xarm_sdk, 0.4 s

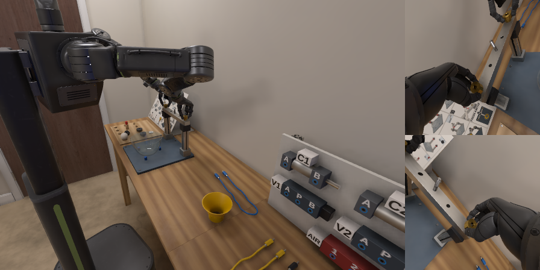R 492 -129 227, 0 1 -100, 100 0 0, 16, tips 11 26 104, 20 53 105, 3 55 105, -8 35 47, -18 34 43. L 543 97 226, -1 1 -100, -70 72 1, 14, tips 13 -26 104, 22 -56 106, 5 -50 104, -8 -35 47, -18 -35 43. Base. Camera -139 -853 590, 65 62 -44, 69 -72 2
right.set_servo_cartesian([491.8, -129.0, 226.6, -179.7, -0.5, 89.9])
right.set_gripper_position(165)
right.move_thumb(11.0, 26.0, 103.7)
right.move_index(20.3, 53.3, 104.6)
right.move_middle(2.6, 55.2, 105.0)
right.move_ring(-8.1, 34.6, 47.4)
right.move_little(-17.9, 34.1, 43.2)
left.set_servo_cartesian([543.0, 97.3, 225.7, 179.3, -0.3, -135.7])
left.set_gripper_position(146)
left.move_thumb(13.4, -26.4, 103.7)
left.move_index(22.1, -55.9, 105.6)
left.move_middle(4.8, -49.8, 103.8)
left.move_ring(-8.1, -35.3, 47.3)
left.move_little(-18.2, -34.8, 43.0)
base.move(0.0, 0.0, 0.0)

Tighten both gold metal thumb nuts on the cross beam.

right.set_servo_cartesian([492.1, -126.3, 227.1, -179.6, -0.4, 61.7])
right.set_gripper_position(5)
right.move_thumb(13.9, 51.1, 92.4)
right.move_index(17.5, 42.4, 100.4)
right.move_middle(4.3, 40.5, 98.2)
right.move_ring(-8.9, 35.2, 46.9)
right.move_little(-17.6, 33.9, 43.4)
left.set_servo_cartesian([545.5, 97.1, 227.0, 179.9, 0.1, -172.0])
left.set_gripper_position(0)
left.move_thumb(15.2, -49.6, 94.7)
left.move_index(17.7, -36.1, 99.1)
left.move_middle(4.5, -42.1, 101.1)
left.move_ring(-9.1, -36.2, 46.4)
left.move_little(-18.1, -35.4, 43.0)
base.move(-0.1, 0.1, 0.0)
